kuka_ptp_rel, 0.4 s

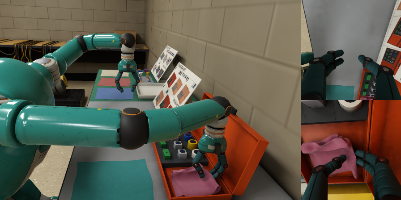R joints 115 41 -75 47 91 -90 32, 685 -166 38, -1 -1 -100, 100 -1 -1, 22, tips 0 -20 145, 12 19 147, -12 19 146. L joints 123 100 -75 115 -70 96 45, 443 339 175, 0 0 -100, 100 2 0, 36, tips 0 27 145, 12 -26 146, -12 -26 146. Torso joints 335. Base. Camera 377 -771 518, 16 93 -34, 99 -15 5

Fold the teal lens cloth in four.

R: PTP_REL {A1 1.54, A2 0.73, A3 0.80, A4 0.74, A5 0.17, A6 -2.10, A7 0.44}
